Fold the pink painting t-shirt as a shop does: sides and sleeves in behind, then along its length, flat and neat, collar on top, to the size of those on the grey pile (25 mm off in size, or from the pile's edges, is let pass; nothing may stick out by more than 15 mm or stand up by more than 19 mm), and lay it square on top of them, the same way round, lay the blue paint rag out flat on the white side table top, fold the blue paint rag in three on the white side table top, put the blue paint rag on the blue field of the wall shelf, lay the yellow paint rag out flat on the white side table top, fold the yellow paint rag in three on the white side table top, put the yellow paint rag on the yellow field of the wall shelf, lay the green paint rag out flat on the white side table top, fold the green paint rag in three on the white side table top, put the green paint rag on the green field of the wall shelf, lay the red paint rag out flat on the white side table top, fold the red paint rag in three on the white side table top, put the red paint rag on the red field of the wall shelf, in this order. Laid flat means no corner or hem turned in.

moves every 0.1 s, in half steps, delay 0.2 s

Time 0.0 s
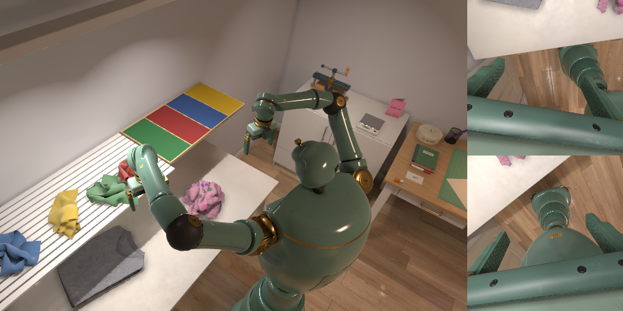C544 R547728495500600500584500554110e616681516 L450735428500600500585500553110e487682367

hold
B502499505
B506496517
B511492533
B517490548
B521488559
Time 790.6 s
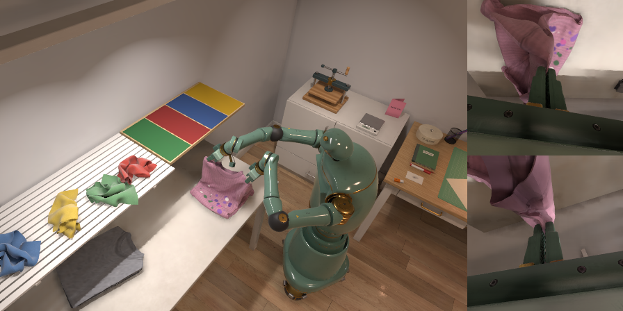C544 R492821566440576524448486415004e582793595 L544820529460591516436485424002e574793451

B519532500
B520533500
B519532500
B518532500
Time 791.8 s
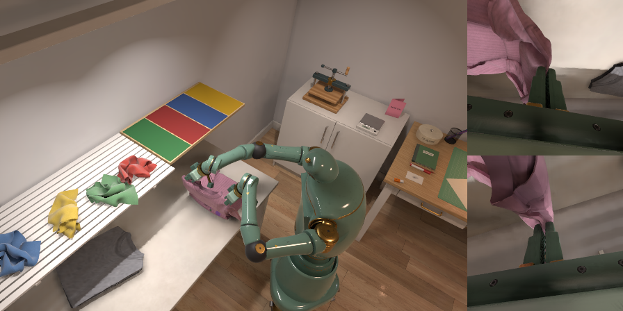C544 R467821531440576524448486415004e557793561 L519821494461591516436486424002e549793417

B503504500
hold
hold
hold
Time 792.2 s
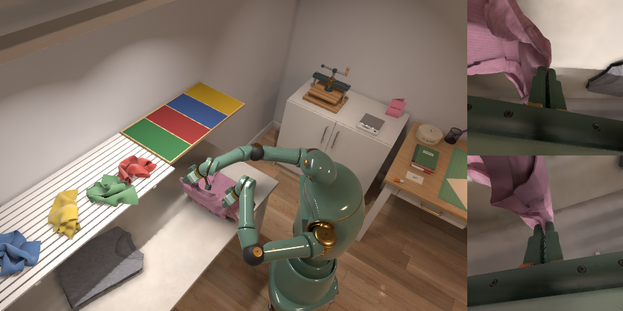C544 R465821529440576524448486415004e555793558 L517821492461591516436486424002e547793414

hold
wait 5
R504498502 L504498502 B501501500
R505498504 L505498504
R506500506 L505500504 B502502501
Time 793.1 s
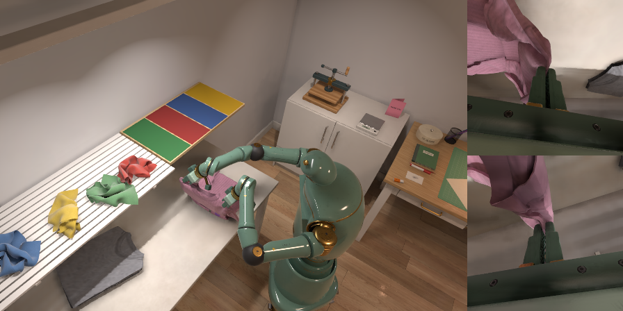C544 R465821529440576524448486415004e556793559 L518820492461591516436485424002e547793414

R507498507 L507498507 B502503501
R507498507 L507498507 B503504501
R511498510 L511498510 B504505501
R511500514 L510500513 B504505501
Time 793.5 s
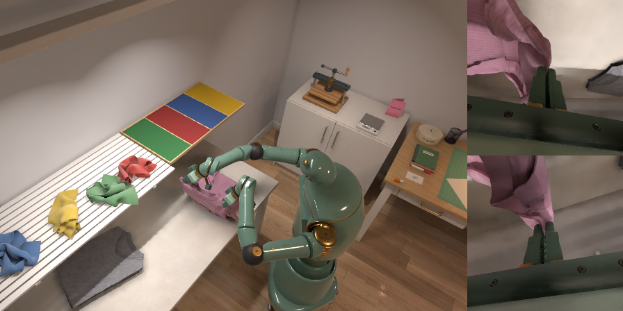C544 R466821529440576524449486415004e555793560 L518820492461591516436485424002e546792414

R511500514 L510500513500502500500 B504506501
R513498518500502500500 L514498515 B505506502
R515498517 L515498517 B506507502
R515498521 L514498519 B506508502
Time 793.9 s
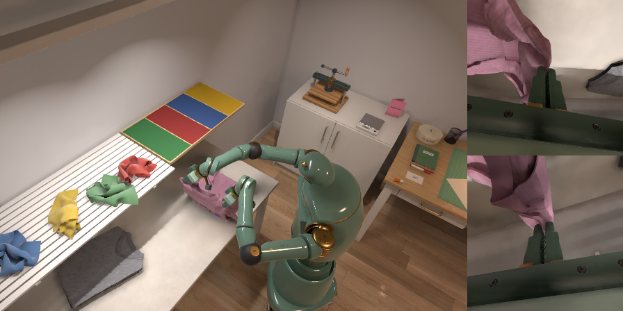C544 R466821529440576524449486415004e552794563 L518821492461591516436485424002e543791414

R517498520 L516498518 B507508502
R518498522 L519498519 B507509502
R518500524502502499500 L518500522500502500500 B507510503
R520498525 L519498523 B508510503
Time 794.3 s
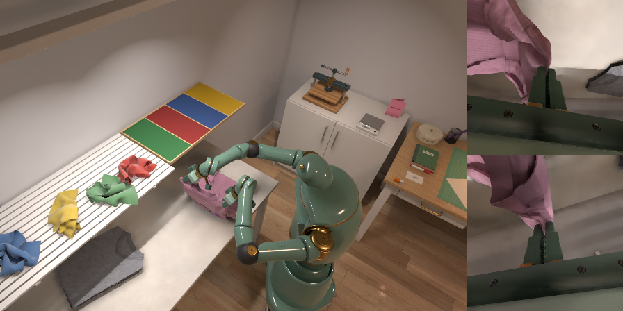C544 R466821529439576524449485415004e549795566 L518820492460590516437485424002e540790413

R522498524500502500500 L519498523 B509511503
R522500528 L520500525 B509511503
R522498528 L521498527500502500500 B509511503
R523498530 L522498528 B509512503
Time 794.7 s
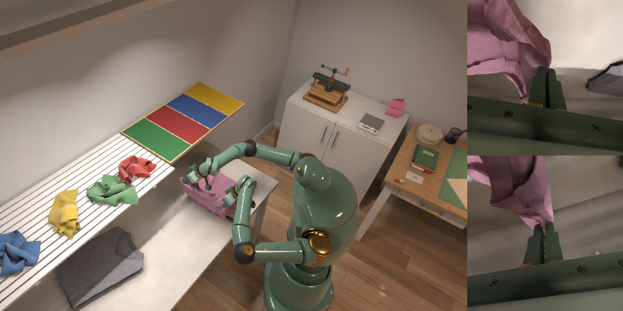C544 R465821529439576524448486416004e546795568 L517821492460591515437485424002e536788413

R523500530 L524498527 B510512503
R525500529502502499500 L524498527502502499500 B510512503
R525498532 L523500530 B510513503
R525498532499502498500 L524500527 B510513503
